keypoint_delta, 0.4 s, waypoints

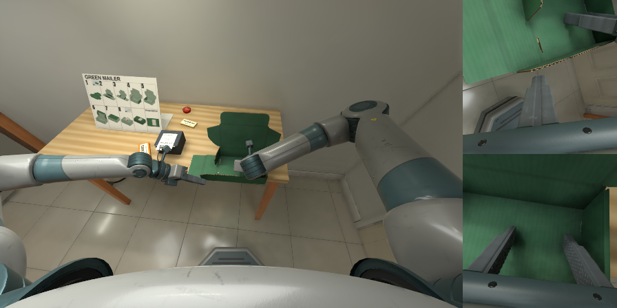R 83 637 415, 5 84 54, 100 0 -8, 79. L -129 616 324, 68 72 14, 73 -64 -24, 0. Base. Head 0 52. Camera 1476, 0 79 62, 100 0 0

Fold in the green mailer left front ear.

R500509501496501498505501498 L503501516501500501501500501 B500500500 E500500
